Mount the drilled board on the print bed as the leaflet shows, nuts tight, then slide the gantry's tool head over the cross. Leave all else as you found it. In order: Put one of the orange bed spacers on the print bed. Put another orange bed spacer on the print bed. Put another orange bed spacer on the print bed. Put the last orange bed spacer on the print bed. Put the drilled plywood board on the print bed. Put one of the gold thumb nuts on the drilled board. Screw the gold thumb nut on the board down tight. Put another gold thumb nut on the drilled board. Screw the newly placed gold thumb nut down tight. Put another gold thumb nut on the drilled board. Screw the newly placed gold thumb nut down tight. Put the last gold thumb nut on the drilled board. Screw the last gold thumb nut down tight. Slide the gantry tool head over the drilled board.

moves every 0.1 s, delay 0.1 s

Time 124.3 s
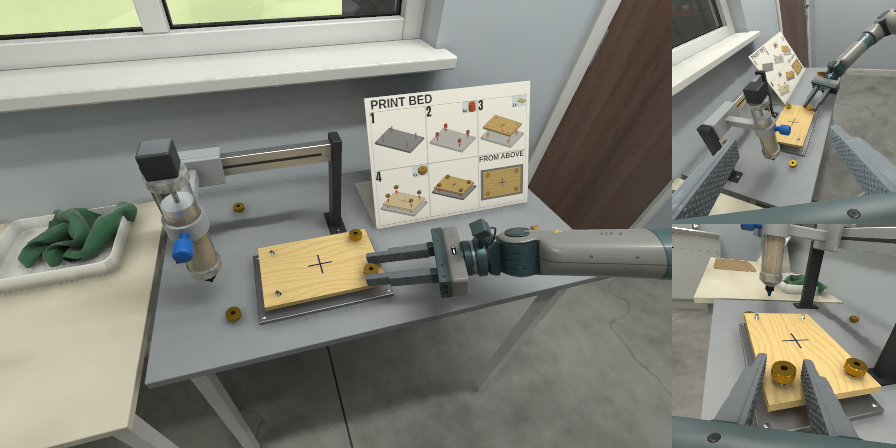C544 R514628351405529509509501600042e645571306 L405546297571544555562500421110e338587216 E486544

R525482501502499497500
R538472506506496494500
R542467510509493490500
R542466514511491487500
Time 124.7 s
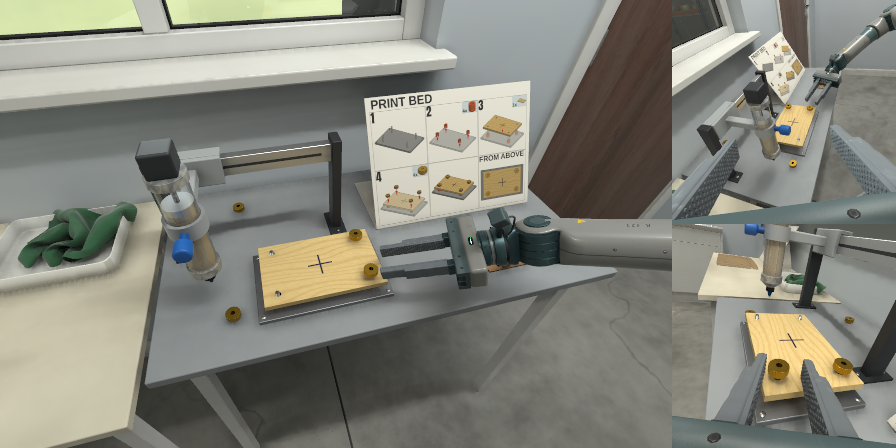C544 R521623351405532508508498600042e648565302 L405546297571544555562500421110e338587216 E486544

R537468516511490484500
R531472515510490483500
R525476514510490482500
R517480510509490481500
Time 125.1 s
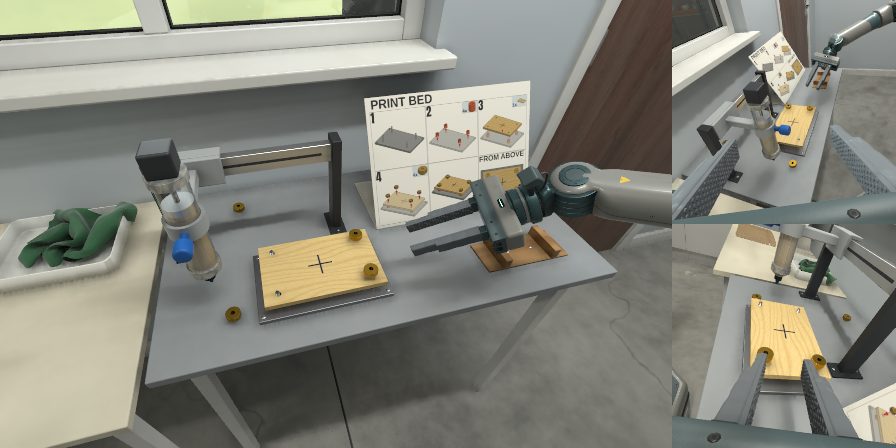C544 R534613356411546503496485599042e652556297 L405546297571544555562500421110e338587216 E486544

R511484508508491480500
R503488504507492479500
R497492501506492479500
R490496498505493479500
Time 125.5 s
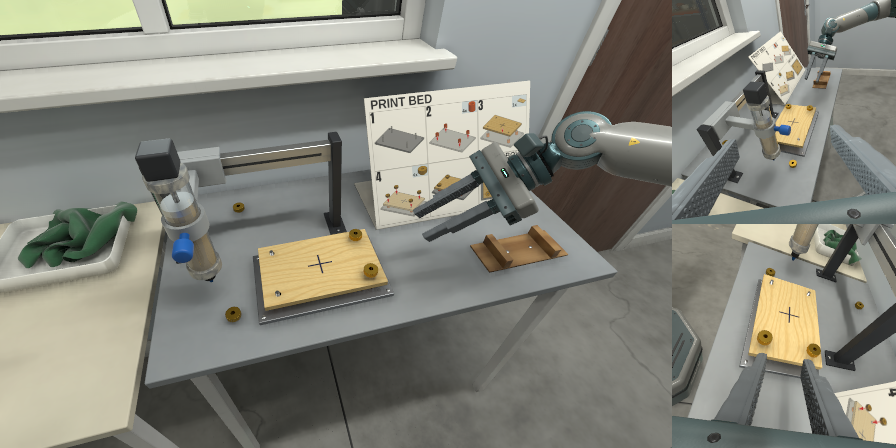C544 R538607360426567499479478595042e650551300 L405546297571544555562500421110e338587216 E486544

R487499496504493479500
R484503494504494478500e470475538
R482506493504494478500e466474540
R481510492504494478500e460472542
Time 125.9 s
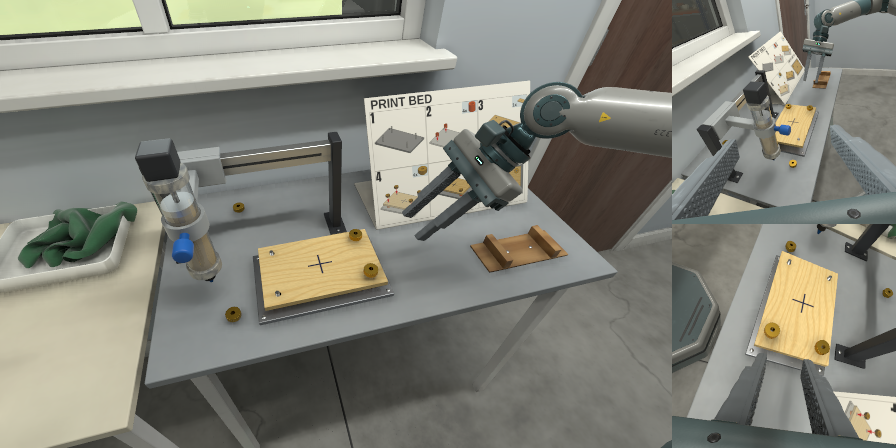C544 R534607358445583498466480592042e643545311 L405546297571544555562500421110e338587216 E486544

R480514491504493478500
R479517490504493478500
R478519489503493479500
R477522488503493479500
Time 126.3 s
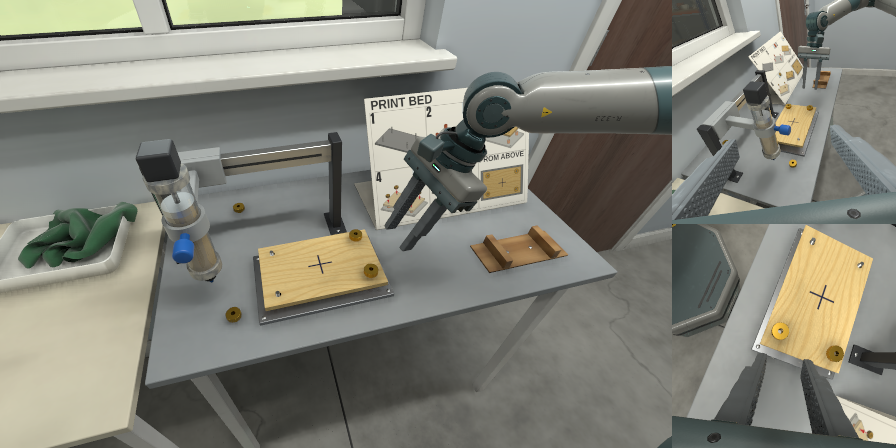C544 R527612356468595498455486588042e629536325 L405547297571544555562500421110e338587216 E486544

R477526488503493479500
R478528488502494480500e430487539
R480528489502495482500
R487520492501496488500
